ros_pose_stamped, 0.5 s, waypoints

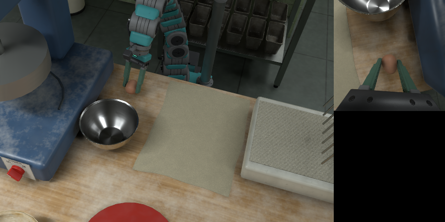R 502 -49 922, 33 -9 -94, -28 -96 -1, 44. Camera 1330 274 1878, -62 -14 -77, -28 96 5
pose: {position: {x: 0.5020, y: -0.0490, z: 0.9223}, orientation: {x: 0.975, y: -0.139, z: 0.170, w: 0.020}}
gripper: {position: 0.0435}

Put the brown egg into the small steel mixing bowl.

pose: {position: {x: 0.5578, y: -0.0451, z: 1.0038}, orientation: {x: 0.943, y: -0.179, z: 0.279, w: 0.009}}
gripper: {position: 0.0378}
